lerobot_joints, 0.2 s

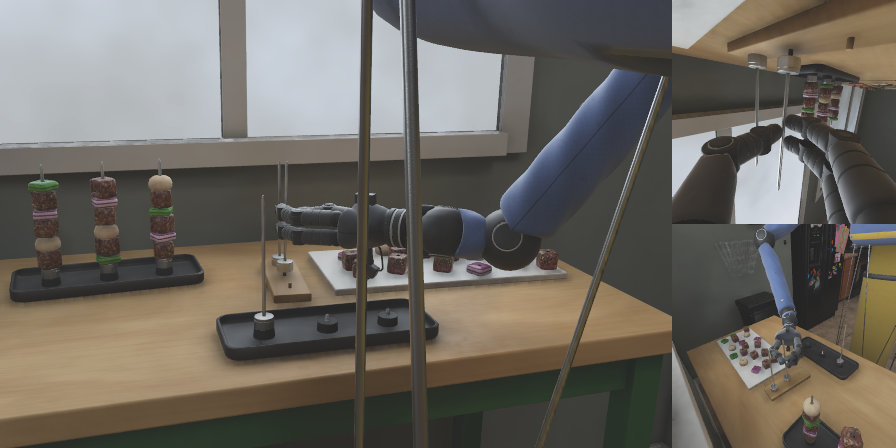R joints 58 33 -125 83 56 -9 -21, 834 -36 115, 77 64 -5, -64 77 0, 1, tips 0 -13 176, 15 10 178, -15 9 177. Torso joints 944. Camera -246 346 414, 89 -38 -26, -39 -92 2
{"j1.pos": 58.1, "j2.pos": 32.7, "j3.pos": -125.2, "j4.pos": 83.1, "j5.pos": 55.9, "j6.pos": -9.0, "j7.pos": -20.9, "grip.pos": 0, "thumb_x.pos": 0.0, "thumb_y.pos": -13.3, "thumb_z.pos": 175.9, "index_x.pos": 15.2, "index_y.pos": 10.2, "index_z.pos": 177.8, "middle_x.pos": -15.2, "middle_y.pos": 9.5, "middle_z.pos": 177.4, "t1.pos": 944.0}

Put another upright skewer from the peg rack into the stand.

{"j1.pos": 58.8, "j2.pos": 33.7, "j3.pos": -125.1, "j4.pos": 85.6, "j5.pos": 55.6, "j6.pos": -9.6, "j7.pos": -22.1, "grip.pos": 0, "thumb_x.pos": 0.0, "thumb_y.pos": -6.7, "thumb_z.pos": 173.2, "index_x.pos": 15.2, "index_y.pos": 4.9, "index_z.pos": 175.7, "middle_x.pos": -15.2, "middle_y.pos": 5.6, "middle_z.pos": 175.7, "t1.pos": 944.1}
